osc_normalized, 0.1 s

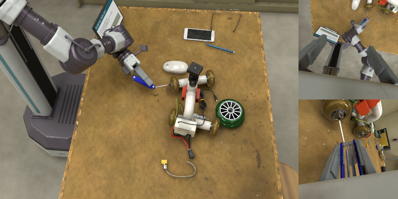R 554 -219 848, 72 -59 -37, 12 -43 90, 36. L 510 -70 1290, 0 0 -100, 0 -100 0, 104. Camera 629 -891 1896, -6 50 -86, 100 8 -2

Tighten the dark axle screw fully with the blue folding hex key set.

[0.005, 0.000, 0.003, 0.000, 0.000, 0.000, 1.00, 0.000, 0.000, 0.000, 0.000, 0.000, 0.000, -1.00]
